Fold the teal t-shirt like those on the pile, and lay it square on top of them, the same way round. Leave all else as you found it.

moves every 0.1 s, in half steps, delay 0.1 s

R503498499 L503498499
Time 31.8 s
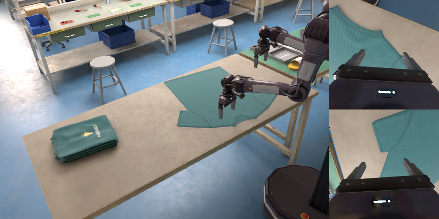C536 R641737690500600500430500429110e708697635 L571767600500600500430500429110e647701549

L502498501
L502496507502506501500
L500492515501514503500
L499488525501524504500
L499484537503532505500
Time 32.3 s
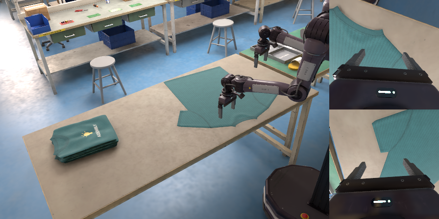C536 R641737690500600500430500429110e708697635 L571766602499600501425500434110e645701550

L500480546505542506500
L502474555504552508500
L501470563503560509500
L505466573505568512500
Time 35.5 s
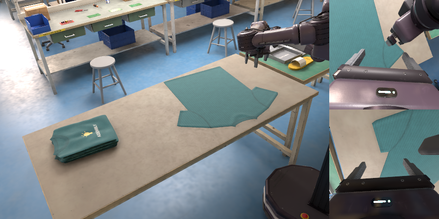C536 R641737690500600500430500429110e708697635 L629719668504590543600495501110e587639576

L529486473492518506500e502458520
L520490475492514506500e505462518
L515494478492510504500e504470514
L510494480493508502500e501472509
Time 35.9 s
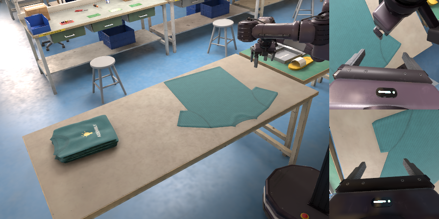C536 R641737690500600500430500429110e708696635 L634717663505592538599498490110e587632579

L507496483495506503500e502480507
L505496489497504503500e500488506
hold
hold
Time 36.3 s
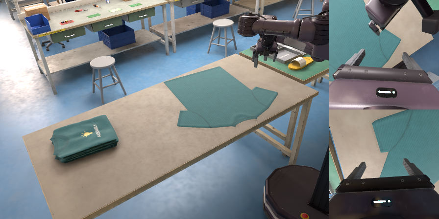C536 R641737690500600500430500429110e708696635 L635716660505594534599500485110e588628581

hold
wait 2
L503498497
hold
L503498497
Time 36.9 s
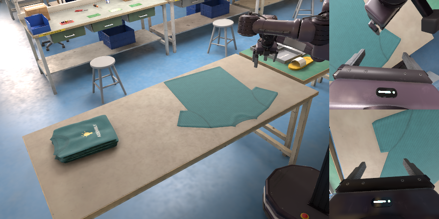C536 R641737690500600500430500429110e708697635 L635716660505594534599500485110e588628581

hold
hold
hold
R498498499502498501500
R489494503503492503500
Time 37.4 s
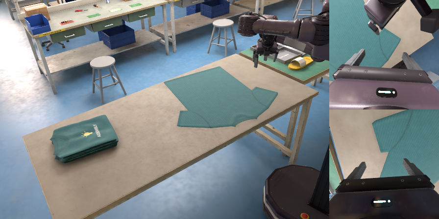C536 R641737690500600500430500429110e708697635 L635716660505594534599500485110e588628581

R474486509506484506500
R460478515512474508500
R447474517518464510500
R436468518521454513500
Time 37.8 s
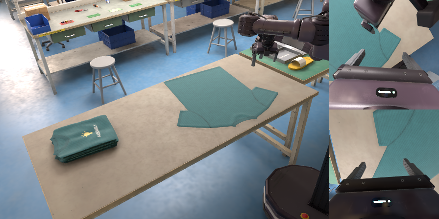C536 R634734692495600507441503419110e707696638 L635716660505594534599500485110e588628581

R425460519525446514500
R417456516529438513500e492480554
R414454513532430510500e492476558
R415456509536424507500e489470562
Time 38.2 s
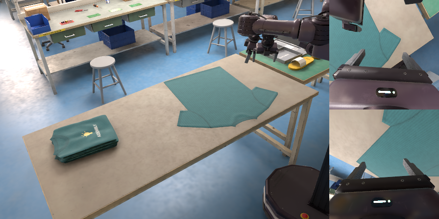C536 R616726696480596521480517403110e705692647 L635716660505594534599500485110e588628581

R417458506539420504500e488464565
R424466504542414500500e491458569
R434474503544410495500
R448484505545410491500
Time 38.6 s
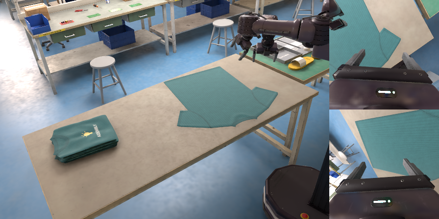C536 R598718698463588530539544419110e703685661 L635716660505594534599500485110e588628581

R465496512546410485500
R483506522546408481500e502436568
R503514537543410476500e505430566
R525522554540416471500e507428559
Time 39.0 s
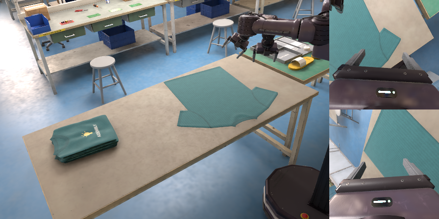C536 R591718702452583530582554480110e703673675 L635716660505594534599500485110e588628581

R548524569537420468500e511428554
R567522581533426466500e516428549
R583520591528430465500e519430541
R596514595521436467500e518432535
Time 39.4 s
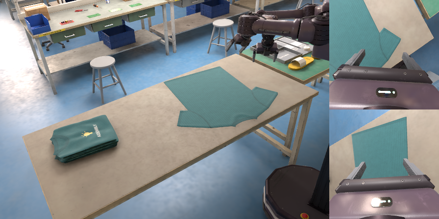C536 R603724718457587526585529544110e707658688 L635716660505594534599500485110e588628581

R607508594516442469500e524434530
R613502587513448473500e523440526
R618498580508452473500e521446519
R617492574505456476500e519452514
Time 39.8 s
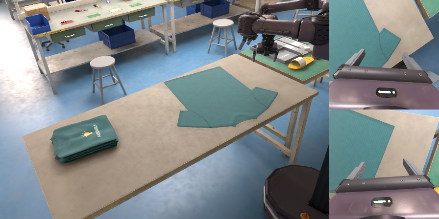C536 R626726739468593520562504579110e714643696 L636716660505594534599500485110e588628581

R615486567501462482500e522460511
R612482558498466485500e519464508
R609480548498470487500e517464505
R600476541497474491500e513470504
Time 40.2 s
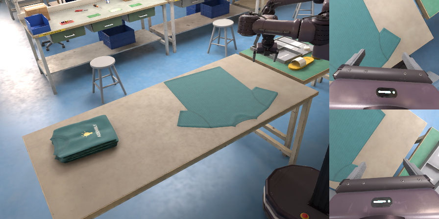C536 R651723754476596512537497593110e722633699 L636716660505594534599500485110e588628581

R592476533496478492500e512478502
R580478525497482495500e512480502
R567480519497486497500
R557482513497490497500
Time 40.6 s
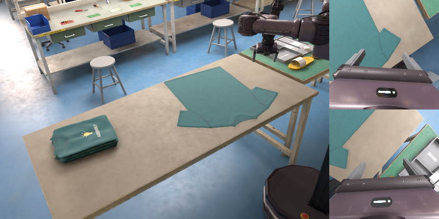C536 R672718763479598505520499598110e729626700 L636716660505594534599500485110e588628581

R544484507499492497500
R530488503498494499500
R519494500498496499500
hold
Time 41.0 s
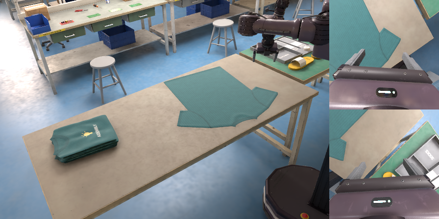C536 R679716765479598503515500599110e731625700 L636716660505594534599500485110e588628581

hold
R500496494
hold
hold
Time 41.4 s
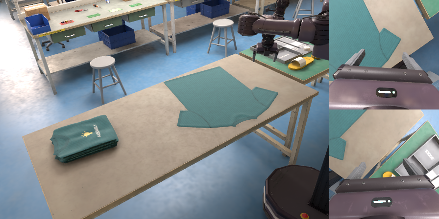C536 R679716765479598503515500599110e731625700 L636716660505594534599500485110e588628581

R502498494
R502498492
R501496490
R501494490
hold
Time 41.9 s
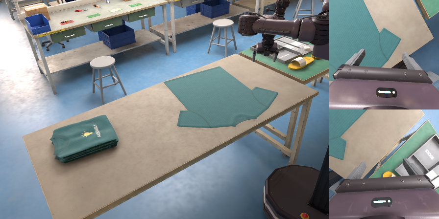C536 R679716764479598503515500599110e732624700 L636716660505594534599500485110e588628581

hold
hold
B501501503
B507505512
B514511525
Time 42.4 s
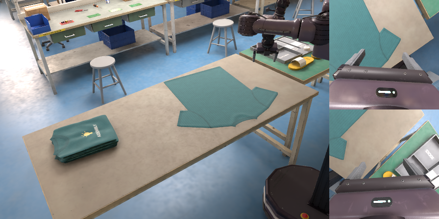C536 R679716764479598503515500599110e732624700 L635716660505594534599500485110e588628580

B522517538
R487500494 B528523551
B533528561
B537531568
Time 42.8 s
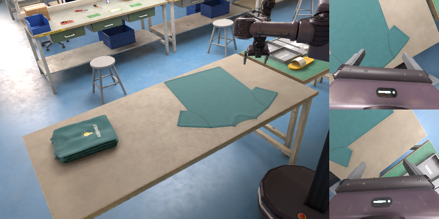C536 R647716761479598500504501600110e706624703 L616716653501594534600500496110e576628568

B539532572
B539533573
B538533571
B536530567
